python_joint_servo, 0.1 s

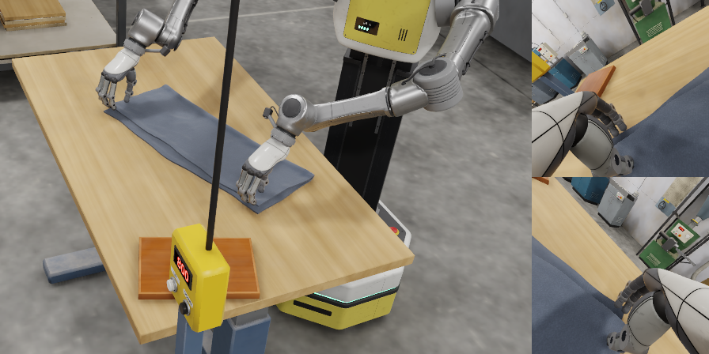R joints -28 70 6 109 40 -45 45, 426 -668 30, 1 0 -100, 92 -39 1, 39, tips 14 23 135, 25 79 135, 6 79 136, -11 79 131. L joints 82 12 -102 81 40 -53 91, 650 -182 29, 1 0 -100, -92 39 -1, 39, tips 14 -23 134, 25 -79 135, 6 -79 135, -11 -79 131. Torso joints 727. Camera 2057 150 1143, -79 -17 -59, -30 95 13
right.servo_j([-0.487, 1.225, 0.098, 1.903, 0.703, -0.783, 0.792])
right.gripper.move(0.039)
right.move_thumb(0.014, 0.023, 0.135)
right.move_index(0.025, 0.079, 0.135)
right.move_middle(0.006, 0.079, 0.136)
right.move_ring(-0.011, 0.079, 0.131)
left.servo_j([1.434, 0.201, -1.776, 1.421, 0.691, -0.917, 1.581])
left.gripper.move(0.039)
left.move_thumb(0.014, -0.023, 0.134)
left.move_index(0.025, -0.079, 0.135)
left.move_middle(0.006, -0.079, 0.135)
left.move_ring(-0.011, -0.079, 0.131)
torso.move(0.727)

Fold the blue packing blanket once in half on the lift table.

right.servo_j([-0.470, 1.221, 0.078, 1.887, 0.704, -0.782, 0.785])
right.move_index(0.025, 0.078, 0.135)
left.servo_j([1.426, 0.189, -1.778, 1.396, 0.706, -0.906, 1.563])
left.move_thumb(0.014, -0.024, 0.134)
left.move_index(0.025, -0.078, 0.135)
left.move_middle(0.006, -0.078, 0.135)
